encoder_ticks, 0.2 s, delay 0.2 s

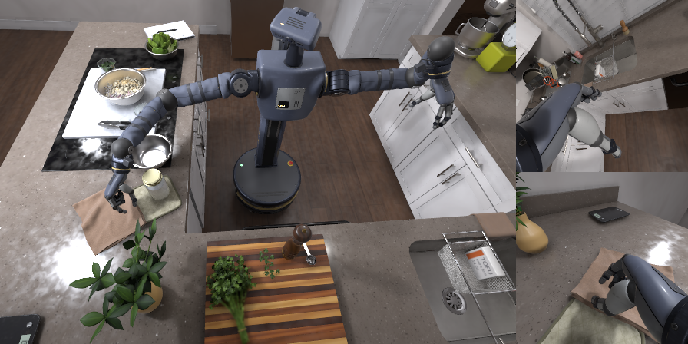R joints 26 79 -15 68 81 -48 43, 567 -668 69, 45 36 -82, 63 -78 1, 14, tips 15 26 124, 15 67 125, 6 43 75, -10 40 66, -21 39 59. L joints 146 78 -91 108 87 -115 46, 380 440 345, 0 0 -100, -91 -42 0, 96, tips 15 12 123, 21 -106 124, 4 -106 125, -13 -107 122, -28 -104 102. Torso joints 653. Camera 984 -281 965, -52 11 -85, 9 99 7
2348,2944,1880,2825,2969,1502,2532,14,15,26,124,15,67,125,6,43,75,-10,40,66,-21,39,59,3711,2938,1012,3272,3038,738,2575,96,15,12,123,21,-106,124,4,-106,125,-13,-107,122,-28,-104,102,653

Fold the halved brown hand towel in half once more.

2352,2934,1883,2824,2993,1490,2489,14,14,26,124,15,67,125,6,43,75,-10,40,66,-21,39,59,3711,2938,1012,3272,3038,738,2575,96,15,12,123,21,-106,124,4,-106,125,-13,-107,122,-28,-104,102,653
